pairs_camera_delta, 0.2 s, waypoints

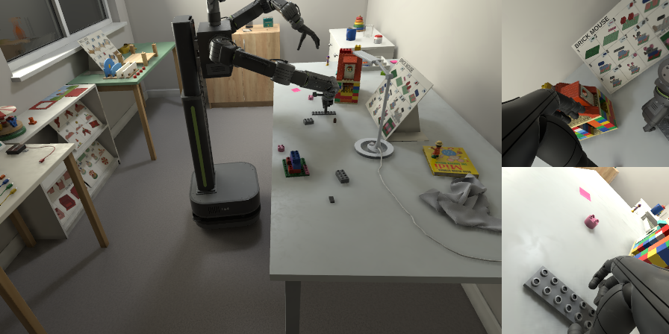R 396 -303 1819, 6 84 55, 9 -55 83, 31, tips 13 9 92, 13 68 91, 5 36 62, -8 34 56, -18 33 50. L 293 -612 1728, 6 83 55, -99 9 -4, 81, tips 13 10 103, 18 -89 104, 3 -90 105, -11 -90 102, -24 -88 86. Base. Camera 1527, -6 -83 -55

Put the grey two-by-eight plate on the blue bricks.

R: position x=+0 y=+16 z=+11 grip=-9 thumb thumb_x=+0 thumb_y=+10 thumb_z=-2 index index_x=+1 index_y=-8 index_z=-2 middle middle_x=+0 middle_y=+0 middle_z=-2 ring ring_x=+0 ring_y=+0 ring_z=-2 little little_x=+0 little_y=+0 little_z=-1 | L: position x=+0 y=+1 z=-1 rotation rx=+0.0 ry=+0.0 rz=-0.1 | base forward=+0 left=+0 turn_left=+0.0
